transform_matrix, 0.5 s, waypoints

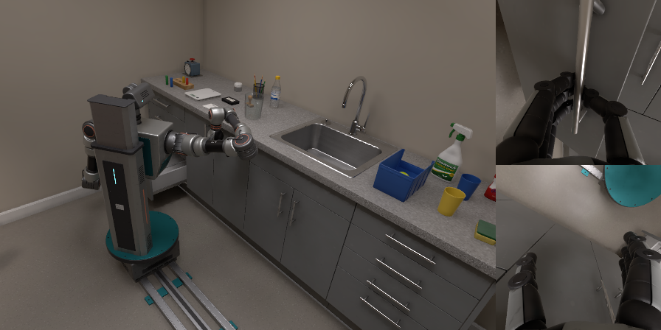R 223 -385 790, 0 0 -100, 0 100 0, 126, tips 0 -75 145, 23 74 147, 0 74 147, -23 74 147. L 530 393 381, 72 -48 -50, 42 -28 86, 0, tips 0 5 143, 23 1 145, 0 -6 148, -23 1 145. Base. Camera -1311 -868 1679, 84 16 -51, 23 -97 8
right matrix: -1.000 0.000 0.000 0.223 0.000 1.000 0.001 -0.385 0.000 0.001 -1.000 0.790; gripper: 0.126; thumb: 0.000 -0.075 0.145; index: 0.023 0.074 0.147; middle: 0.000 0.074 0.147; ring: -0.023 0.074 0.147
left matrix: 0.551 0.420 0.721 0.530 0.834 -0.277 -0.477 0.393 0.000 0.864 -0.503 0.381; gripper: 0.000; thumb: 0.000 0.005 0.143; index: 0.023 0.001 0.145; middle: 0.000 -0.006 0.148; ring: -0.023 0.001 0.145
base: 0.000 0.000 0.000

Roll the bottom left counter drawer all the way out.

right matrix: -1.000 0.000 0.000 0.222 0.000 1.000 0.000 -0.385 0.000 0.000 -1.000 0.790
left matrix: 0.553 0.419 0.720 0.435 0.833 -0.277 -0.479 0.457 -0.001 0.865 -0.502 0.382; thumb: 0.000 -0.013 0.132; index: 0.023 0.009 0.141; middle: 0.000 0.009 0.140; ring: -0.023 0.008 0.141
